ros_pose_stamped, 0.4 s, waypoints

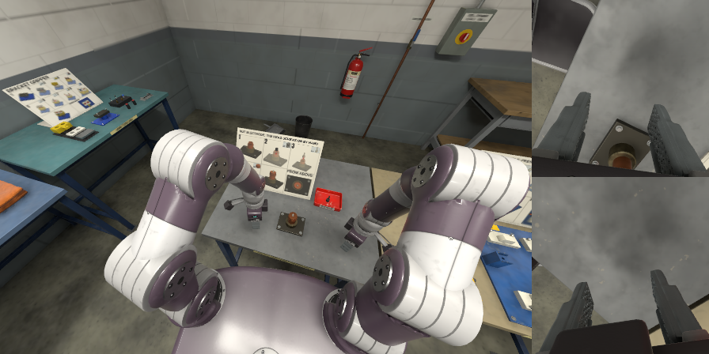R 309 -271 104, 1 0 -100, 78 -62 1, 59. L 340 93 133, 0 -1 -100, 98 17 0, 58. Base. Camera 18 10 773, 64 9 -76, 13 -99 0
right_pose: {position: {x: 0.3091, y: -0.2708, z: 0.1037}, orientation: {x: 0.900, y: 0.435, z: 0.004, w: 0.001}}
right_gripper: {position: 0.0595}
left_pose: {position: {x: 0.3405, y: 0.0926, z: 0.1329}, orientation: {x: 0.643, y: 0.766, z: -0.002, w: 0.002}}
left_gripper: {position: 0.0576}
base: {forward: 0.0000, left: 0.0000, turn_left: 0.000}

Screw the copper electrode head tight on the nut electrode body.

finished: true
